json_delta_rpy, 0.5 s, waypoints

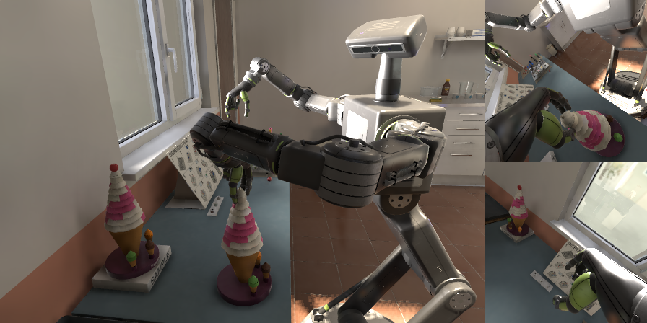R 474 -345 414, 0 18 -98, 100 10 1, 38, tips 16 10 124, 15 83 125, 6 43 74, -10 40 66, -22 39 60. L 454 170 302, 0 1 -100, 39 92 1, 36, tips 14 -22 124, 24 -72 125, 6 -73 125, -10 -43 56, -22 -42 51. Base. Camera 423 848 648, 3 -94 -35, -100 -2 -4

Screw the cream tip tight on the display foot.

{"right": {"position": {"x": -0.4, "y": 1.2, "z": 0.4}, "rotation": {"roll": -0.1, "pitch": 0.0, "yaw": 0.0}, "grip": 0.40, "thumb": {"thumb_x": 0.0, "thumb_y": 0.1, "thumb_z": 0.0}, "middle": {"middle_x": 0.0, "middle_y": 0.3, "middle_z": -0.3}, "ring": {"ring_x": 0.0, "ring_y": 0.0, "ring_z": -0.5}, "little": {"little_x": 0.4, "little_y": 0.2, "little_z": -0.5}}, "left": {"position": {"x": 0.3, "y": 0.6, "z": 0.2}, "rotation": {"roll": -0.6, "pitch": 0.0, "yaw": 55.8}, "grip": 0.39, "thumb": {"thumb_x": 1.0, "thumb_y": 1.7, "thumb_z": 0.0}, "index": {"index_x": 0.0, "index_y": -1.4, "index_z": 0.0}, "middle": {"middle_x": 0.0, "middle_y": -0.4, "middle_z": 0.0}, "ring": {"ring_x": 0.1, "ring_y": 4.0, "ring_z": 7.9}, "little": {"little_x": 0.2, "little_y": 2.6, "little_z": 7.9}}, "base": {"forward": 0.0, "left": 0.1, "turn_left": 0.0}}
